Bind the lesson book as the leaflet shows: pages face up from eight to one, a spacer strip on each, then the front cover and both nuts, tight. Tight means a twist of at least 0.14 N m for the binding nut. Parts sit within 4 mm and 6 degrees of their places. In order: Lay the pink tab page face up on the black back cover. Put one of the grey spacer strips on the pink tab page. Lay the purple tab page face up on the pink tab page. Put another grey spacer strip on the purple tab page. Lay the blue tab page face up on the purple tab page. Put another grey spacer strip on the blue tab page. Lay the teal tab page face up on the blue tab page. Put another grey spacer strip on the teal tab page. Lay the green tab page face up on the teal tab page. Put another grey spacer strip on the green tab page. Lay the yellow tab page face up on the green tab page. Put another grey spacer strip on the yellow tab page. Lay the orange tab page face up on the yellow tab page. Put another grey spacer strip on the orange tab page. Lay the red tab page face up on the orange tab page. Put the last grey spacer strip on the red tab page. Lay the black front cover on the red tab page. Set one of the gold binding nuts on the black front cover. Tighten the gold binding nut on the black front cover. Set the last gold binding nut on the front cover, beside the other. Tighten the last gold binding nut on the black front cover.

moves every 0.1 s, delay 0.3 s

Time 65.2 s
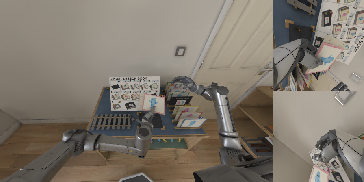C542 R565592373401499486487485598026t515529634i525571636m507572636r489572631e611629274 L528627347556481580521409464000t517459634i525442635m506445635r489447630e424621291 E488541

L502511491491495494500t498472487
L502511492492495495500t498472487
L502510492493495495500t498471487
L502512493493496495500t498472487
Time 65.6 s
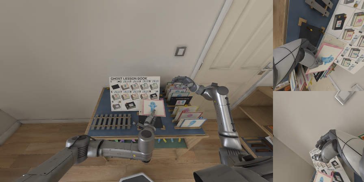C542 R565592373401499486487485598026t515529634i525571636m507572636r489572631e611629274 L529632344549486586514404477000t517459634i525442635m506445635r489447630e428627285 E488541

L501514494494497496500t498472487
L500516496496498497500t497472487
L500516497t497472487
L499514498t497472487
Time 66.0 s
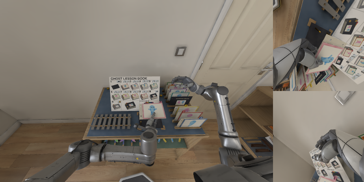C542 R565592373401499486487485598026t515529634i525571636m507572636r489572631e611630274 L530639342542494591508401489000t517459634i525442635m506445635r489447630e431631281 E488541

L499511498500500500500t497472487
L499508499t497472487
L499505499t497472487
L499502499t497472487
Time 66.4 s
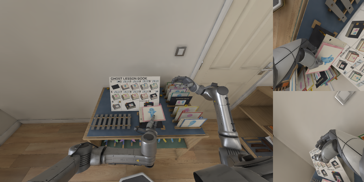C542 R565592373401499486487485598026t515529634i525571636m507572636r489572631e611630274 L530645341540495591506400492000t517459634i525442635m506445635r489447630e432633278 E488541

Lt497472487
Lt497472487
Lt497472487
Lt497472487
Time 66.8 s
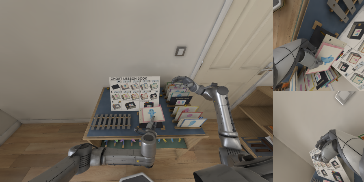C542 R565592373401499486487485598026t515529634i525571636m507572636r489572631e611630274 L530647341540495591506400492000t517459634i525442635m506445635r489447630e432633278 E488541

Lt497472487
Lt497472487
L499500500t497472487
Lt497472487
L499499499t497472487r500504498
Lt497472487
Lt497472487
L499500499t497472487
L499501499500500499500t496472487
L500503499t496472487
L500505499500500499500t496472487
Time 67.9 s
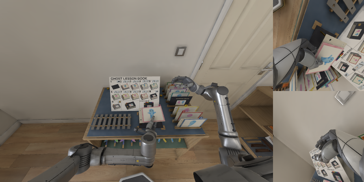C542 R565592373401499486487485598026t515529634i525571636m507572636r489572631e611630274 L530647341540495591506400492000t517459634i525442635m506445635r488447630e431633278 E488541

L499505499499500499500t496472487
L499504498499501499500t496472487
L499503499t496472487
L500503499t496472487
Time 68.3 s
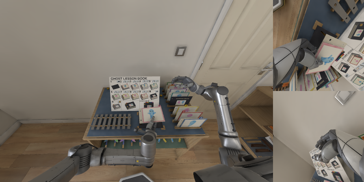C542 R565592373401499486487485598026t515529634i525571636m507572636r489572631e611630274 L530649341540495592505400492000t517459634i525442635m506445635r488447630e431634277 E488541

Lt496472487
L499500499500500499500t496472487
L499499499t496472487
Lt496472487m500507496
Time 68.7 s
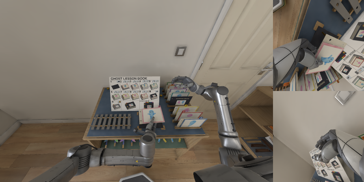C542 R565592373401499486487485598026t515529634i525571636m507572636r489572631e611630274 L530651341541495591504400493000t517459634i525442635m506445635r488447630e431634277 E488541

Lt496472487
Lt496472487
L499501499t496472487
L499502499t496472487
L499503499t496472487
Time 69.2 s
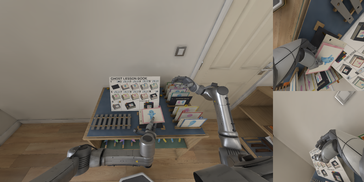C542 R565592373401499486487485598026t515529634i525571636m507572636r489572631e611630274 L530651341541495591503400493000t517459634i525442635m507444635r488447630e431634276 E488541

L499503499t496472487
L499503499t496472487
L499502498t496472487
L499502498t496472487
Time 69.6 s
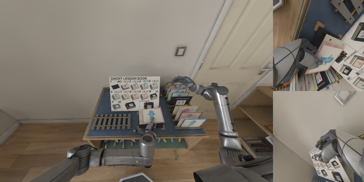C542 R565592373401499486487485598026t515529634i525571636m507572636r489572631e611630274 L530652341541495591503400493000t517459634i525442635m507444635r488447630e431634276 E488541

L500503499t495472487
Lt495472487
L500501499t495472487
Lt495472487
